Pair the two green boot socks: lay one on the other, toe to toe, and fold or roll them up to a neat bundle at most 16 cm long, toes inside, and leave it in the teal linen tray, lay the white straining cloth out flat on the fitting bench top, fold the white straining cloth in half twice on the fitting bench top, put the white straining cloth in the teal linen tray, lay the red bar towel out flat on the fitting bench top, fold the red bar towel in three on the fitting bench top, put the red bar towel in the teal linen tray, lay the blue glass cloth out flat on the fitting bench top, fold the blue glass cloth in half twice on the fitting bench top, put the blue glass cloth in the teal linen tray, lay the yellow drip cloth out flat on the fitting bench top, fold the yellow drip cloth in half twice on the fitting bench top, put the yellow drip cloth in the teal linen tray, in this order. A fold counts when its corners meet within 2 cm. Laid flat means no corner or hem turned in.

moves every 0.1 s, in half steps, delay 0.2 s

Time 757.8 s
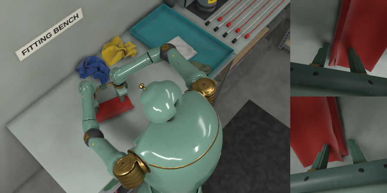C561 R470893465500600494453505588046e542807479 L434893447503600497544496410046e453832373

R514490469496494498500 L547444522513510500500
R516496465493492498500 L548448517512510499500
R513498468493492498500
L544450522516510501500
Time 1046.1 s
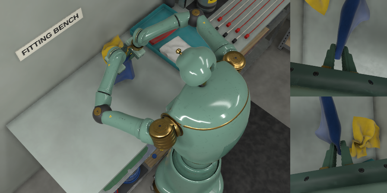C561 R485849505469594512431469566011e577784516 L463848485484595528567531433016e464812395

R543494450492494489500 L549484468494506492500
R544494449492496489497 L551484464494504492500
R546496448492496489500 L552486463491504492500e513506520
R549496448490496490500 L555488463491504492500
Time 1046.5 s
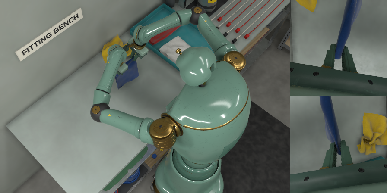C561 R491845499478597504429481568011e578781516 L469845479492598520570520431016e462808394

R550498447490496490500 L557492459493504490500
R550498447492496489500 L556494458493504490500
R547498447492498489500 L555494456491502492500
R544498449490498490500e480512493 L555494456491502492500
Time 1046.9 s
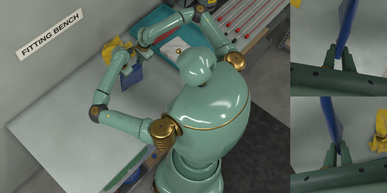C561 R500844491484599497428491569010e581779517 L478844471499599513571510430016e461806391

R544498452490498490500 L553494457491502492500
R545498456493498490497 L550496457491502492500
R543498458493498490500 L547496460493502490500
R541502462490500490500 L547496462492502489500e510518510
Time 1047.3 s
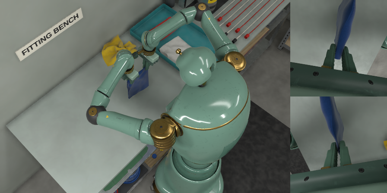C561 R508844482491599490428500569007e583776517 L487844462506600507571501430016e459803389

R541502462490500490500 L544498465490502490500
R542502459492500489500 L544500465491500492500
R542504459493500490500 L544502462491500492500
R542506459491500492507 L543504460491500492500
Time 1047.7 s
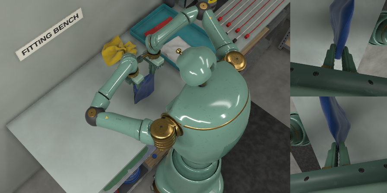C561 R517843473498599484428510569005e584775517 L496843453513599500570491429016e458802387

R544508459490500490500 L544506462491500492500
R544510459492500489500 L545508464490500490500
R542510459493500490500 L542510466490500490500e506530505
R538510461491500492500 L539512466491500492500
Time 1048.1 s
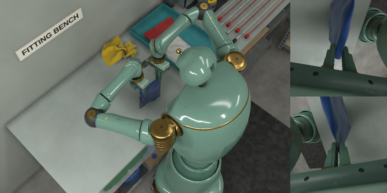C561 R526844465505597477429519568006e585775518 L504845445519598494570482430016e457802385

R538512464491500492500 L539512466491500492500
R536516465493500490500 L537514470491500492500
R527524472494500492500 L529524478492500493500
R514530485496500495500 L516532488496500495500
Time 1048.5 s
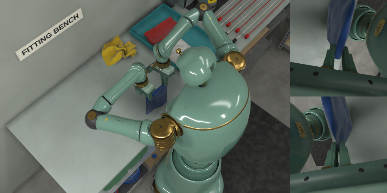C561 R534846457511595471431528566006e585777518 L512847438526596488568473432016e458805384

R493530508498500497500 L496534508
R476528525 L478528527
R466526531 L470524533498500501500
R464526529 L470522530e513524518
